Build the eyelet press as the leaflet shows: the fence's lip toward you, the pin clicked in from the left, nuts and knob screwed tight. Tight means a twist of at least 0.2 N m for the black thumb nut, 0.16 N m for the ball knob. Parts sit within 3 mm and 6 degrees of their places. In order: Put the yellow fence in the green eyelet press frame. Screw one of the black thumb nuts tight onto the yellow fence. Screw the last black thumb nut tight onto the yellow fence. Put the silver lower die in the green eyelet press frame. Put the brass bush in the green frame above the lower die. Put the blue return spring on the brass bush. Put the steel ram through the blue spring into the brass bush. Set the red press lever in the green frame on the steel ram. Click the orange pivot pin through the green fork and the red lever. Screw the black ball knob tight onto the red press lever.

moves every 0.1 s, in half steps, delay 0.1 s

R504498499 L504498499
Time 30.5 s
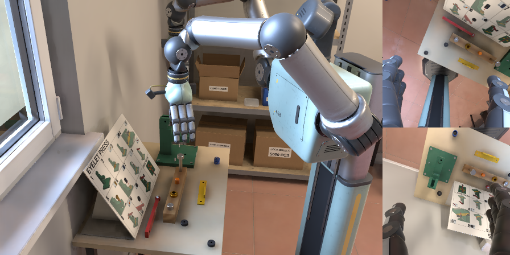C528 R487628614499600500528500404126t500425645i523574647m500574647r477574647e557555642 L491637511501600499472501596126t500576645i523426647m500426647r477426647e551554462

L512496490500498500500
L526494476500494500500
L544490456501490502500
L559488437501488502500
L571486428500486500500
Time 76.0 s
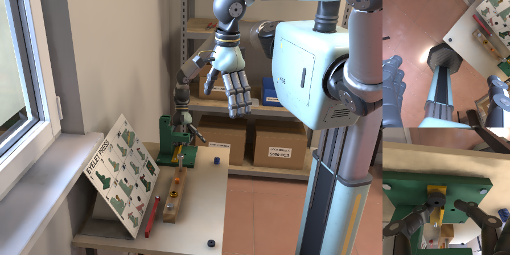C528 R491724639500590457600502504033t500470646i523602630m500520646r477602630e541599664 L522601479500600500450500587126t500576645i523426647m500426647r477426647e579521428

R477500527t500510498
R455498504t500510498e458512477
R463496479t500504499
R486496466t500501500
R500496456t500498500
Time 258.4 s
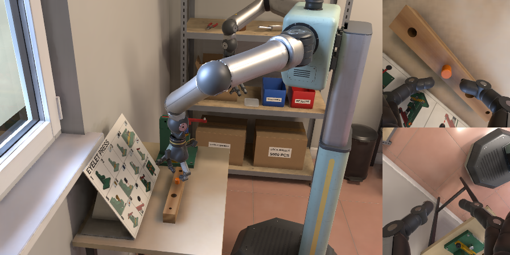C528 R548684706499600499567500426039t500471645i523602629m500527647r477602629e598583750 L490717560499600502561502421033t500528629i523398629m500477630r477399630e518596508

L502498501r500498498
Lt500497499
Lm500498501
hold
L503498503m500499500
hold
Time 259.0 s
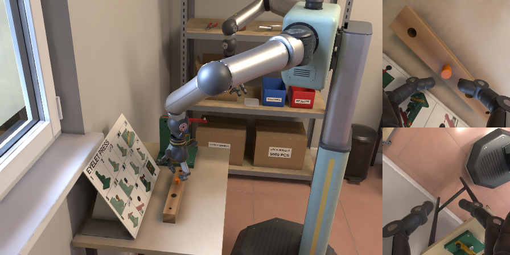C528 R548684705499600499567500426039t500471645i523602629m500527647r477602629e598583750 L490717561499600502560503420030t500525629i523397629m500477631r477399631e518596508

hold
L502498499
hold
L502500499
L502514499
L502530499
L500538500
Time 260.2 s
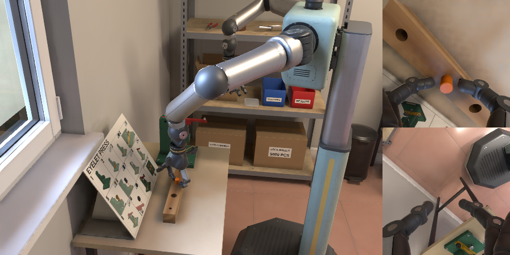C528 R548684705499600499567500426039t500471645i523602629m500527647r477602629e598583750 L490725561499600502560503420031t500525629i523397629m500476631r477399631e516601511

Lt500498500m500502500r500498498
Lt500495500m500505500
hold
Lt500496500m500505500
Lt500497500m500505500
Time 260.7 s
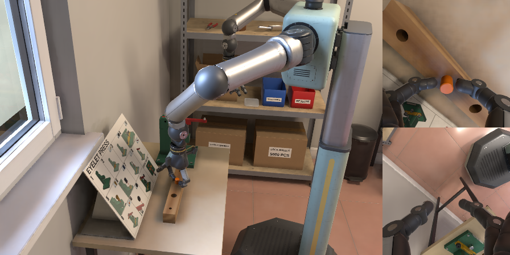C528 R548684706499600499567500426039t500471645i523602629m500527647r477602629e598583750 L490725561499600502560503420022t500521629i523397629m500481631r477400631e516601511

Lm500505500
Lt500497500m500505500
Lt500496500m500505500
Lm500505500
Lt500498498i500501501m500505497r500498498
Lt500493495i500504503m500514491r500501500
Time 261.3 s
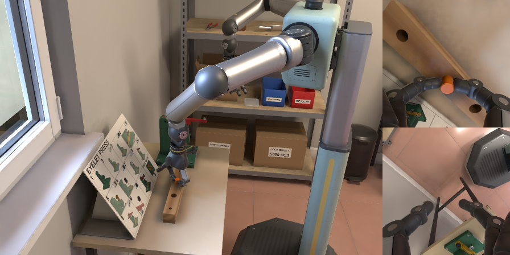C528 R548684706499600499567500426039t500471645i523602629m500527647r477602629e598583750 L490725561499600502560503420014t500518630i523397629m500486631r477400631e516601511

Lt500487491i500506505m500522484r500504503
Lt500485491i500506505m500523484r500506505
Lt500485491i500506505m500524484r500505504
Li500506505r500504503
Lt500485491i500507505
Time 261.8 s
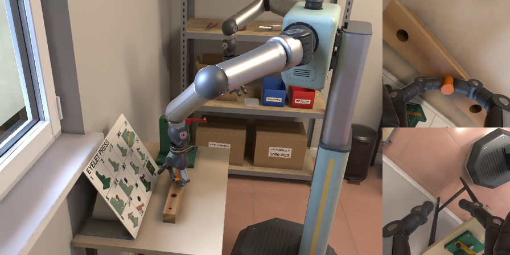C528 R548684706499600499567500426039t500471645i523602629m500527647r477602629e598583750 L490725561499600502560503420012t500517628i523405636m500488630r477408638e516601511

Li500507505r500503502
hold
Li500506503
L501498498
Li500503502r500501501
Li500505503
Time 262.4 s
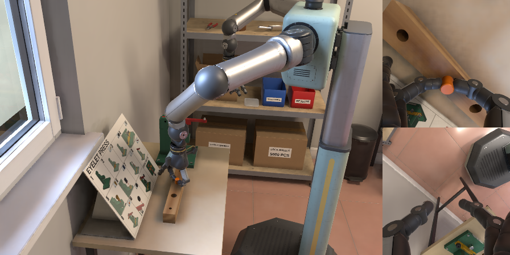C528 R548684706499600499567500426039t500471645i523602629m500527647r477602629e598583750 L490725561499600503560503420012t500517629i523415642m500487630r477411640e516601511

hold
Li500502501
hold
L501490498i500501500r500499499
L503476497
L503462497
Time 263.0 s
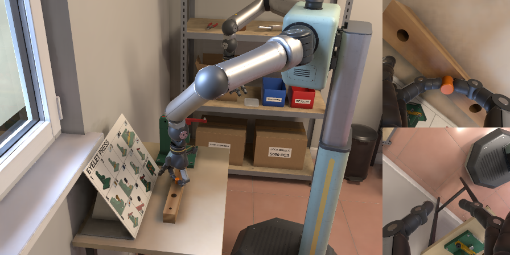C528 R548684706499600499567500426039t500471645i523602629m500527647r477602629e598583750 L490724561499600502560503420012t500517629i523418644m500487630r477414642e517600510

L503452497i500502501m500525483
L501454498
L502458499
L504470499e499484498
hold
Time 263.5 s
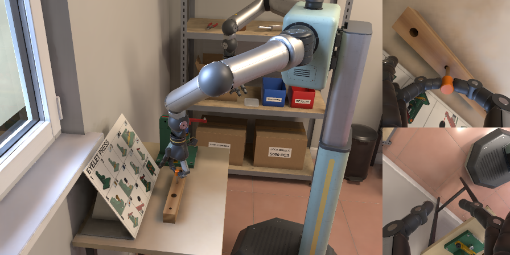C528 R548684705499600499567500426039t500471645i523602629m500527647r477602629e598583750 L490713560499600503560503420012t500517629i523421645m500487631r477416643e519595506

L501496502
hold
hold
hold
L496488516516500498500
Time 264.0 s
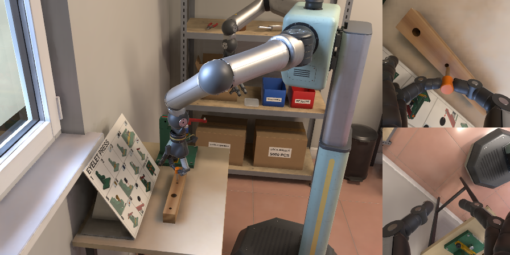C528 R548684705499600499567500426039t500471645i523602629m500527647r477602629e598583750 L490712560499600502560503420012t500517629i523421645m500487631r477416643e519595506

L488480532534498496500
L483472542551498496500
L479468550559500494500
L474466555565500494500
L475466559567498493500
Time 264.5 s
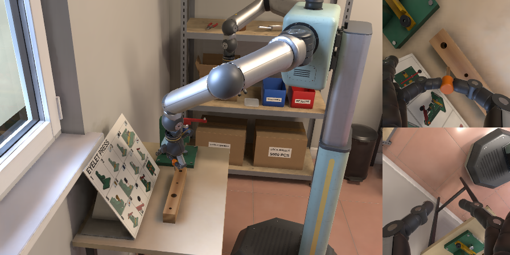C528 R548684705499600499567500426039t500471645i523602629m500527647r477602629e599583750 L486706572504591541562530428012t500517629i523421645m500487631r477416643e527596497

L477468557565498494500
L477468557565498494500
L476468561565498494500
L476468561567498493500
L478470560565498494500
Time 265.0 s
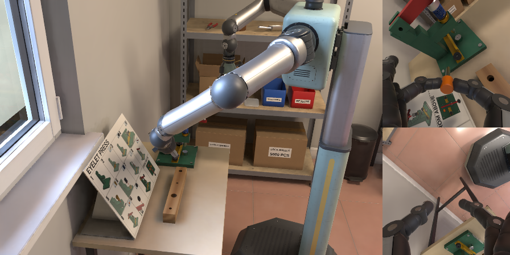C528 R548684705499600499567500426039t500471645i523602629m500527647r477602629e598583750 L478697589507551586567561458012t500517629i523421645m500487631r477416643e527607500

L480472562563500495500
L484474561559500494500
L489480557550498494500
L499488546532498497500
L505496532
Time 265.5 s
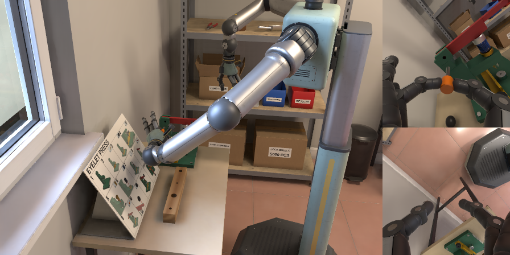C528 R548684705499600499567500426039t500471645i523602629m500527647r477602629e599583750 L473689606509502600571570492011t500517629i523421645m500488631r477416643e527631513

L505496517
L504498507502498499500
L502498501
hold
hold
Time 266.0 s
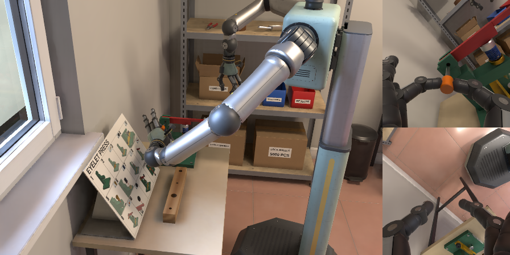C528 R548684705499600499567500426039t500471645i523602629m500527647r477602629e598583750 L474689609508499600571570495012t500517629i523421645m500488631r477416643e528632513

hold
L503498510498500501500
L505498517
L504498513498500501500t500485491i500501500m500525481
hold
hold
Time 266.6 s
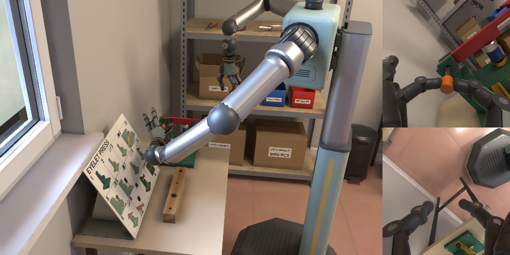C528 R548684706499600499567500426039t500471645i523602629m500527647r477602629e598583750 L474689611508500600571570494012t500517629i523422645m500488631r477416643e527631514

hold
L504498499498500501500
hold
L503498503498498501500
hold
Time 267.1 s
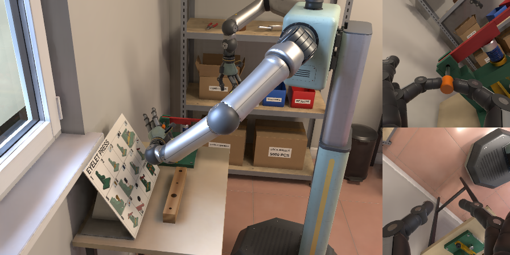C528 R548684705499600499567500426039t500471645i523602629m500527647r477602629e598583750 L474689611507502600571570494012t500517629i523422645m500488631r477416643e527631513

L503498503e492498509
L501498504
L502496508
L505498509
L505498509
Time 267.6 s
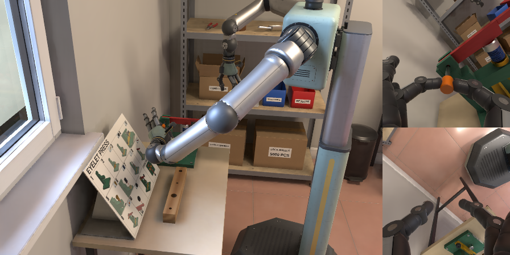C528 R548684705499600499567500426039t500471645i523602629m500527647r477602629e598583750 L474689612507502600571570494012t500517629i523422645m500487631r477416643e526630514

hold
hold
L503498503
L503496497
L502498493
L501498489
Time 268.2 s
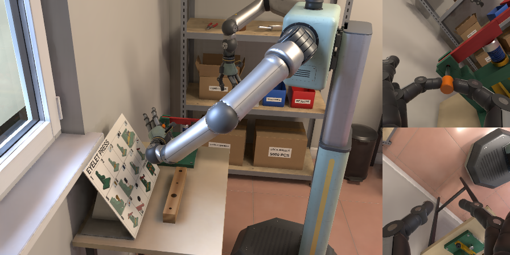C528 R548684706499600499567500425039t500471645i523602629m500527647r477602629e599583750 L474689612507502600571570494012t500517629i523422645m500488631r477416643e526630514

hold
hold
hold
hold
L504498501502502499500
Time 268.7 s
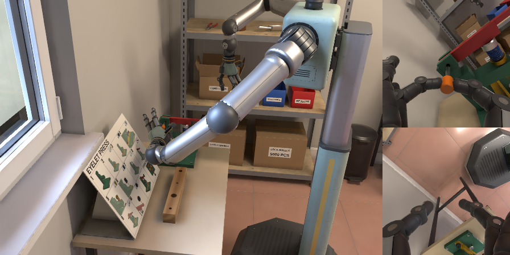C528 R548684706499600499567500426039t500471645i523602629m500527647r477602629e599583750 L474689611507502600571570494012t500517629i523422645m500488631r477416643e526630514

L505498503506504500500
L502498501504504501500
hold
L502498499500500500500
hold
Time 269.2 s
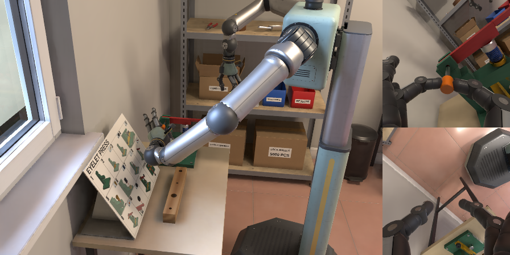C528 R548684706499600499567500426039t500471645i523602629m500527647r477602629e598583750 L474689611509499600571570494012t500517629i523422645m500488631r477416643e526632515

hold
hold
L501496502
hold
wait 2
L502498501498498501500
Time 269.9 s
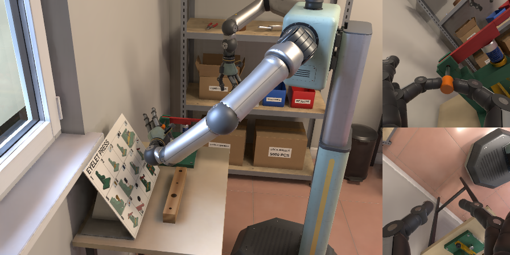C528 R548684706499600499567500426039t500471645i523602629m500527647r477602629e598583750 L474689611509499600571570494012t500517629i523422645m500488631r477416643e526632515

L503498503494496502500
L503498503
L502498501498498501500
L503498503
L504498505
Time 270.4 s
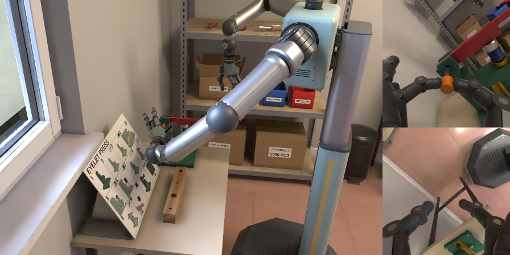C528 R548684706499600499567500426039t500471645i523602629m500527647r477602629e598583750 L474689612507502600571570494012t500517629i523422645m500488631r477416643e526630514

L504498507
L505498509
hold
hold
hold
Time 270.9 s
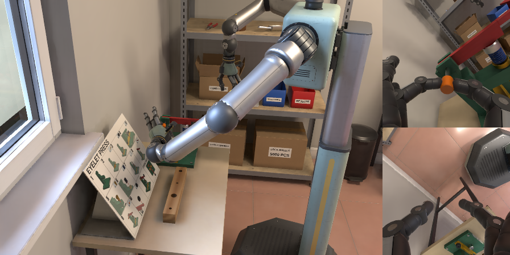C528 R548684706499600499567500426039t500471645i523602629m500527647r477602629e598583750 L475689613507502600571570494012t500517629i523422645m500488631r477416643e526630514

hold
hold
L502500499
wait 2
L504498507
L504498515
L505498519
